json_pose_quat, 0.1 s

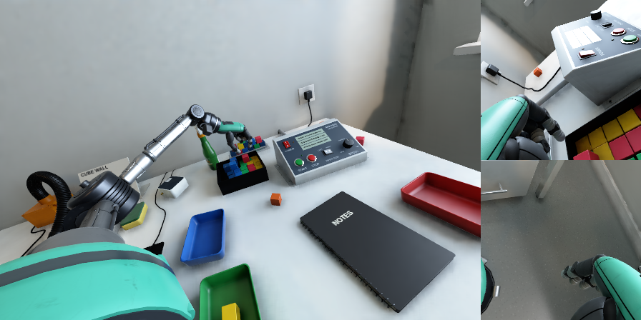R 168 -340 517, -33 0 -94, 94 0 -33, 96, tips 15 -12 123, 21 106 124, 4 106 125, -13 107 122, -28 104 102. L 599 542 838, 17 3 -99, -87 47 -13, 20, tips 15 -23 124, 15 -71 125, 6 -43 74, -10 -40 66, -22 -39 60. Base. Head 48 15. Camera 232 69 1118, 51 72 -48, 69 -67 -28
{"right": {"position": [0.168, -0.340, 0.517], "rotation": [0.121, -0.696, -0.698, 0.118], "gripper": 0.096, "thumb": [0.015, -0.012, 0.123], "index": [0.021, 0.106, 0.124], "middle": [0.004, 0.106, 0.125], "ring": [-0.013, 0.107, 0.122], "little": [-0.028, 0.104, 0.102]}, "left": {"position": [0.599, 0.542, 0.838], "rotation": [0.081, -0.516, 0.852, -0.030], "gripper": 0.020, "thumb": [0.015, -0.023, 0.124], "index": [0.015, -0.071, 0.125], "middle": [0.006, -0.043, 0.074], "ring": [-0.010, -0.040, 0.066], "little": [-0.022, -0.039, 0.060]}, "base": [0.000, 0.000, 0.000], "head": [0.836, 0.262]}

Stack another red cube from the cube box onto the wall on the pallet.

{"left": {"position": [0.594, 0.542, 0.830], "rotation": [0.079, -0.471, 0.878, -0.034], "thumb": [0.015, -0.022, 0.124], "index": [0.015, -0.071, 0.126], "middle": [0.006, -0.043, 0.075], "ring": [-0.010, -0.040, 0.065], "little": [-0.021, -0.039, 0.060]}, "head": [0.835, 0.264]}
